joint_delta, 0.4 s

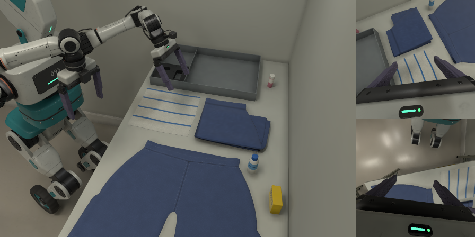R joints 143 17 -114 76 -41 99 -128, 431 -90 254, 0 0 -100, 0 100 0, 128. L joints 118 53 -92 94 -92 88 46, 569 300 189, 48 2 -87, 8 -100 2, 128. Torso joints 193. Base. Camera 1192 -617 1009, -41 60 -69, 82 57 1

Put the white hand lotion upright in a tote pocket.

R500501500501500499500500 L527484471502489502537500
